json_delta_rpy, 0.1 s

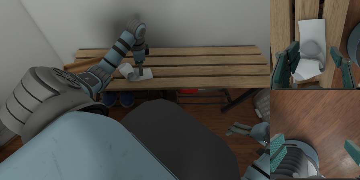R 454 -212 490, 0 0 -100, 0 -100 0, 120. L 429 349 526, 8 -6 -100, -64 -77 -1, 69. Camera 81 48 1079, 36 35 -86, 69 -72 -1

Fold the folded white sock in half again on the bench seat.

{"left": {"position": {"x": 2.2, "y": -0.2, "z": 0.4}, "rotation": {"roll": -0.3, "pitch": 0.0, "yaw": 3.8}, "grip": 0.55}}
